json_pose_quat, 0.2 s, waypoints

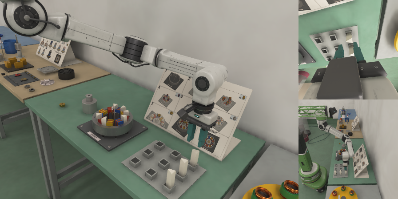R 615 -487 133, 0 1 -100, -6 -100 -1, 33. Base. Camera -2 -755 616, 70 55 -46, 64 -77 5
{"arm": {"position": [0.615, -0.487, 0.133], "rotation": [0.006, -0.999, 0.032, 0.001], "gripper": 0.033}, "base": [0.000, 0.000, 0.000]}

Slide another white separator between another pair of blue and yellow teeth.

{"arm": {"position": [0.618, -0.490, 0.119], "rotation": [0.001, -1.000, 0.029, 0.001]}, "base": [0.000, 0.001, 0.000]}
